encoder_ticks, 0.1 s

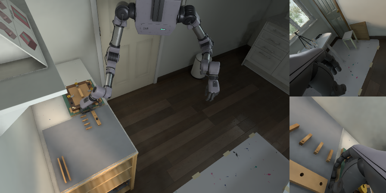R joints 3 13 67 -28 -65 77, 405 -491 16, -12 -7 -99, 36 -93 3, 22, tips 15 21 124, 23 72 126, 5 44 74, -11 40 66, -27 38 59. L joints -20 42 122 25 -59 24, 401 401 202, 1 -1 -100, -100 1 -1, 34, tips 15 -23 124, 23 -71 125, 5 -71 125, -11 -40 66, -27 -38 60. Torso joints 709. Base. Camera 1274 -168 1142, -67 9 -73, 4 100 8
2083,2200,2808,1730,1313,2929,22,15,21,124,23,72,126,5,44,74,-11,40,66,-27,38,59,1816,2528,3437,2334,1372,2322,34,15,-23,124,23,-71,125,5,-71,125,-11,-40,66,-27,-38,60,709,0,0,2048

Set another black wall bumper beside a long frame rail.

2083,2200,2808,1729,1314,2929,19,16,24,124,23,70,125,5,44,75,-11,40,65,-27,38,59,1816,2528,3437,2334,1373,2322,34,15,-23,124,23,-71,125,5,-71,124,-11,-40,66,-27,-38,59,709,0,0,2048
